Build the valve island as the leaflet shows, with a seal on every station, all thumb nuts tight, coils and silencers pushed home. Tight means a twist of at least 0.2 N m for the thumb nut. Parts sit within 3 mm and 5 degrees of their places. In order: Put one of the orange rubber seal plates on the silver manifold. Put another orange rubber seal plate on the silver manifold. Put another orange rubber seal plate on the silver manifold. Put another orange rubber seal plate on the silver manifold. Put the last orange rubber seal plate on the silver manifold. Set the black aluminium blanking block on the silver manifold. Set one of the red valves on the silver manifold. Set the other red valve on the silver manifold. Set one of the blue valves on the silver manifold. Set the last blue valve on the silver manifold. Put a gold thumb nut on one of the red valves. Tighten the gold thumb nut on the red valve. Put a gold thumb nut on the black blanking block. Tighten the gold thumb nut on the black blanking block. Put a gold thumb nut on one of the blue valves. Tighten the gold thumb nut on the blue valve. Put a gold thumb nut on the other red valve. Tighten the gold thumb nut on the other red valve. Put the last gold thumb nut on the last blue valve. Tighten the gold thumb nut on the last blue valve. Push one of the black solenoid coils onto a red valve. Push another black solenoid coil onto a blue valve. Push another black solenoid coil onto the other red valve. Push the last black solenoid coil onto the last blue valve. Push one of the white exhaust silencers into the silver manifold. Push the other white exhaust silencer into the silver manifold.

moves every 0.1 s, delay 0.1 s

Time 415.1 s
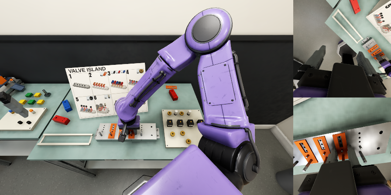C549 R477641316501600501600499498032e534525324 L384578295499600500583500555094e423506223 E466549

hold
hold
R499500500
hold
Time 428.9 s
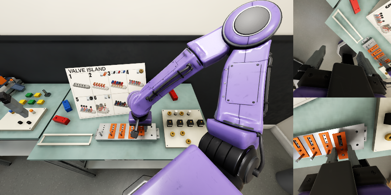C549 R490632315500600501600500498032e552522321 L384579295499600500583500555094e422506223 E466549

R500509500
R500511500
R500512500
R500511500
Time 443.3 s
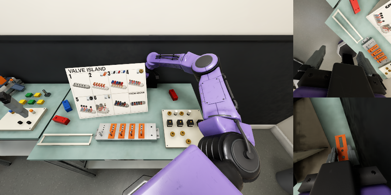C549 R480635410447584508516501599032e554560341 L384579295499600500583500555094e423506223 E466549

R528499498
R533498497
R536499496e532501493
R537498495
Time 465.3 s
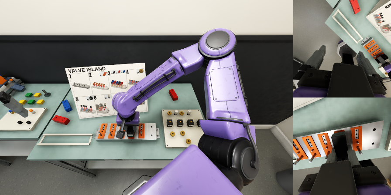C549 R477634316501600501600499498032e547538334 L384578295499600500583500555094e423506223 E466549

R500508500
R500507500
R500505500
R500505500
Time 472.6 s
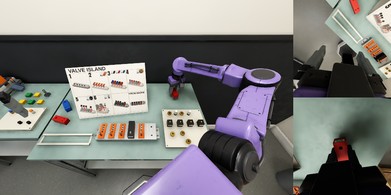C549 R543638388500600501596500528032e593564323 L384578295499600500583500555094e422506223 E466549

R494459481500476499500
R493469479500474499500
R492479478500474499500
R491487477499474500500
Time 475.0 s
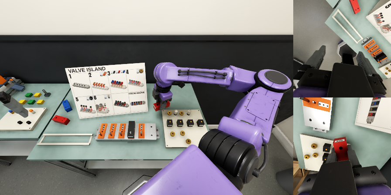C549 R512621341500600500456500590032e595561321 L384578295499600500583500555094e423506223 E466549

R475501473500475501500
R475500474500474501500
R476500475500474500500
R476500476500474500500
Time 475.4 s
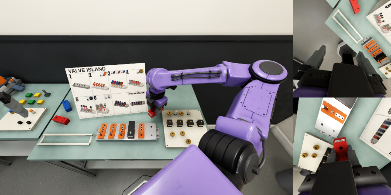C549 R504621332499600500433499574032e588555325 L384578295499600500583500555094e422506223 E466549

R476501476499475500500
R477502477499475501500
R478503478500475501500
R480503479500474501500
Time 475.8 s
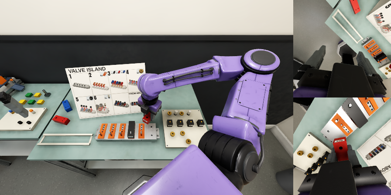C549 R498622325500600499416500555032e582550328 L384578295499600500583500555094e423506223 E466549

R482503480500474501500
R484505481500474500500
R485506483500475500500
R488507486500477500500e482501509
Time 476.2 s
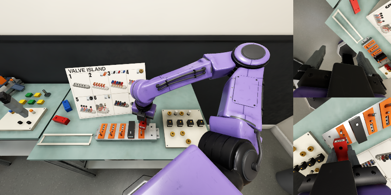C549 R492624318500600500403500525032e572546331 L384578295499600500583500555094e422506223 E466549

R490508489500480500500
R493507492500484501500
R495505494500489501500
R497503496500493501500
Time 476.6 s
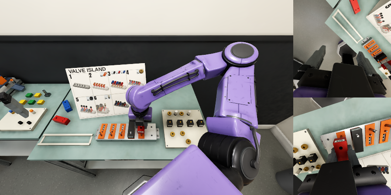C549 R489626315500600499400500507032e569547333 L384579295499600500583500555094e422506223 E466549

R499501498500497500500
hold
hold
R500500501
R501501501
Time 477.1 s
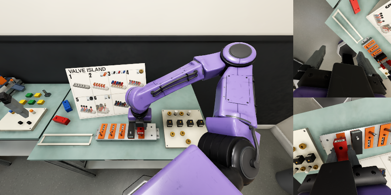C549 R489627314499600499400499503032e568548334 L384579295499600500583500555094e422506223 E466549

R501503501
R500504501
R500505501
R499506501
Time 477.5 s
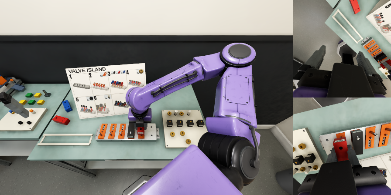C549 R489628315500600499400500503032e568548334 L384579295499600500583500555094e422506223 E466549

R500505500
R500505500
R500505499
hold
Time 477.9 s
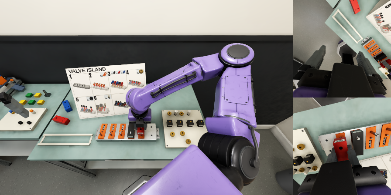C549 R489629315499600499400499503032e567549335 L384579295499600500583500555094e422506223 E466549

R500506499
hold
hold
hold
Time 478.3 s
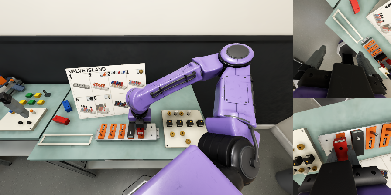C549 R489630315500600499400500503031e567549335 L384579295499600500583500555094e422506223 E466549

hold
hold
R501500500
R501503500
R501506500
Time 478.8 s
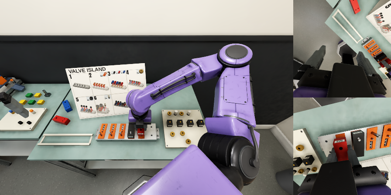C549 R489631315499600499400499503032e567549335 L384579295499600500583500555094e422506223 E466549

R500507500
R500508500
R500508500
R500508500
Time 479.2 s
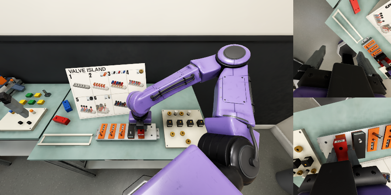C549 R489634314500600499400500503032e566550335 L384579295499600500583500555094e422506223 E466549

R500508500
R500507500
R501506500
R501506501
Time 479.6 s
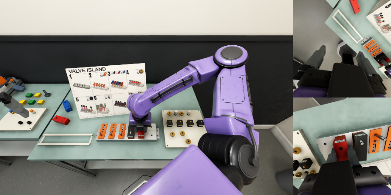C549 R489636314500600499400500503032e565551336 L384579295499600500583500555094e422506223 E466549

R501506501
R500505501
R500506501
R500504501
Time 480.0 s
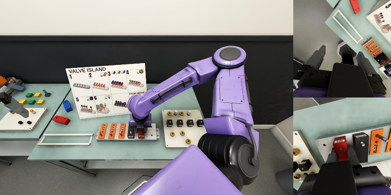C549 R489638314499600499400499503032e565551336 L384579295499600500583500555094e422506223 E466549

R500504501
hold
R500503501500500500514
R500502501500500500507
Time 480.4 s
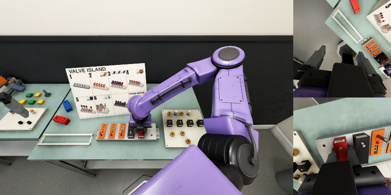C549 R489639315499600500400499503043e564552337 L384579295499600500583500555094e422506223 E466549

hold
hold
hold
hold
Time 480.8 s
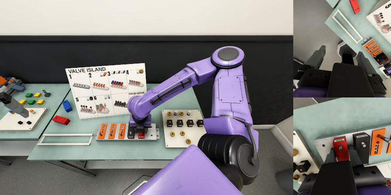C549 R489639315499600500400499503039e564552336 L384579295499600500583500555094e422506223 E466549

hold
hold
R500494499
R500486499e506498497
R500475499
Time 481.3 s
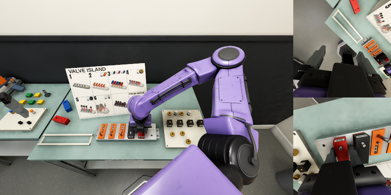C549 R489637314499600500400499503039e565551336 L384579295499600500583500555094e422506223 E466549

R500467500
R500461501
R500460501
R500463500
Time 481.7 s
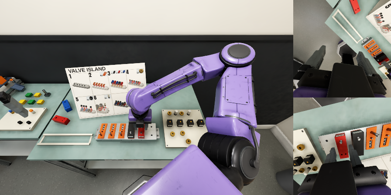C549 R489626315499600500400499503039e568547333 L384578295499600500583500555094e422506223 E466549

R501467500
R501474499
R500481499
R500489499
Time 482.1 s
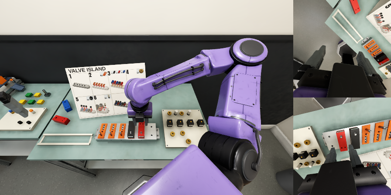C549 R489616314499600500400499503039e571543331 L384578295499600500583500555094e422506223 E466549

hold
hold
hold
hold
B500500503
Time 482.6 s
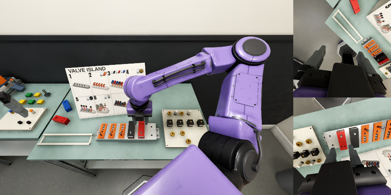C549 R489615314499600500400499503039e571542330 L384578295499600500583500555094e422506223 E466549

B500500509
B500500519
B500500529
B500500538
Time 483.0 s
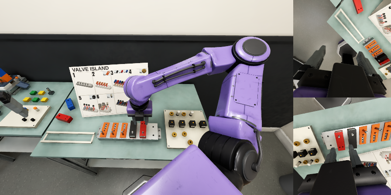C549 R489615314499600500400499503039e570542330 L384578295499600500583501555094e422506223 E466549

R498500499 L499500498 B500500547
B500500555
B500500562
L499500499 B500500568
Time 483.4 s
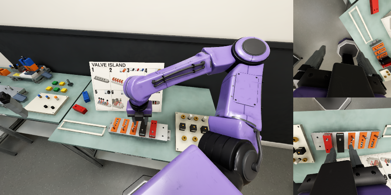C549 R489615314499600500400499503039e573542329 L384578295499600500583500555094e422506224 E466549

B500500573
L499500499 B500500577
B500500580
R500500500500499500500 B500500582
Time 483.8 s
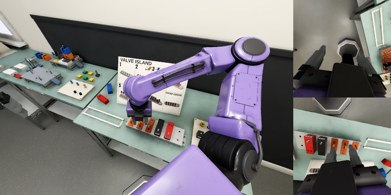C549 R489615314499600500400499503039e570542330 L383578295499600500583500555094e422506222 E466549

Re500504502 B500500583
B499500582
B499500580
B500500577
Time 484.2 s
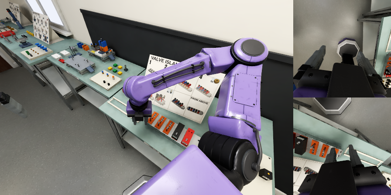C549 R489615314500600499400500502039e570543331 L383578295499600500583500555094e422506222 E466549

B500500573
B500500567
B500500560
B500500553
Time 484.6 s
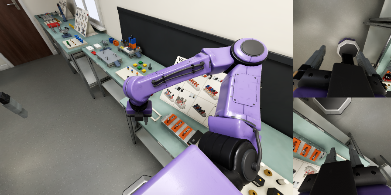C549 R489615314500600500400500502039e570543331 L383579295500600500583500555094e423506222 E466549

B500500545
R501499500 L501500501 B500500536
L501500501 B500500527
B500500517
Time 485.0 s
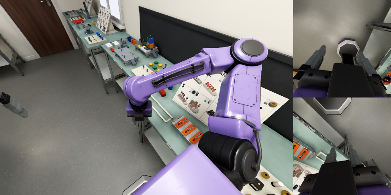C549 R489615314500600500400500502039e571543331 L384579295500600500583500555094e423506223 E466549

R502500500500501500500 L502500501 B500500508
B507500501
B519500499
L499501503 B534500499
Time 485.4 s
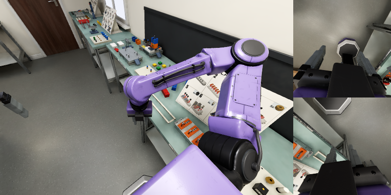C548 R489615315499600500400499503039e569544332 L384578296499600501583500555094e421506224 E466549

B546500498
L496503505 B555500498
B560500498
R500500500 B560500499
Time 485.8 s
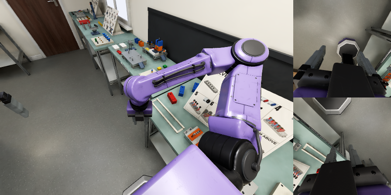C549 R489615314500600500400500503039e571543331 L384579295499600500583500555094e423506223 E466549

B556500499
B548500499
B537500500
B523500500
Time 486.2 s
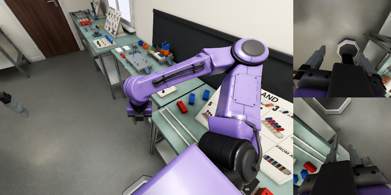C549 R489615314500600499400500503039e571543330 L384579295500600500583500555094e423506222 E466549

hold
B500500497
B498500492
B500500485
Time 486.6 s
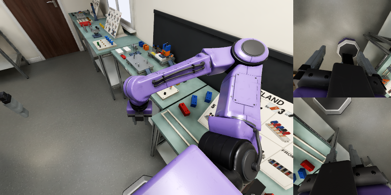C549 R489615314500600500400500503039e570543331 L384578295499600500583500555094e422506223 E466549

B500500479
B500500473
L501500501 B500500467
B500500461
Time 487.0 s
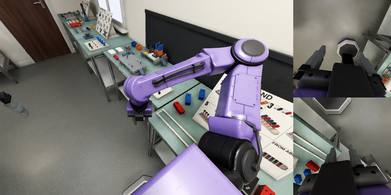C549 R489615314500600499400500503039e571543331 L384579295500600500583500555094e423506223 E466549

B500500456
R501500500 B500500452
B500500447
L500500501 B500500442
